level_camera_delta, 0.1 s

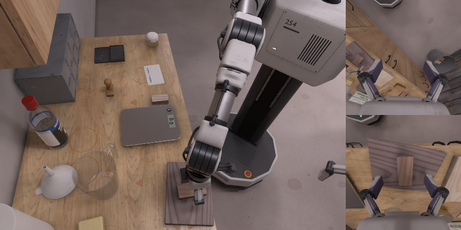R 99 699 220, 0 100 0, 18 0 -98, 96. L 428 509 158, 0 100 0, 82 0 -58, 96. Camera 764, 4 82 57, 100 -5 0

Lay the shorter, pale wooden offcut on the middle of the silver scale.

R492474530500486500500 L501500500500500500500
